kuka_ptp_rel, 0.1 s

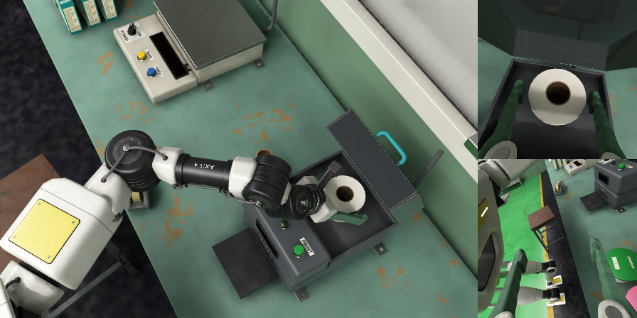R joints 116 73 -57 144 -43 30 -74, 379 -132 209, -4 86 -51, 98 -6 -19, 124. L joints 131 32 -85 81 -63 -31 -51, 865 250 133, 74 0 -67, 0 -100 0, 124. Torso joints 295. Camera 368 -54 1248, 25 41 -88, 87 -49 3

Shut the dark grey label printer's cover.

L: PTP_REL {A1 0.42, A2 0.25, A3 0.29, A4 0.72, A5 -0.91, A6 0.03, A7 0.67}
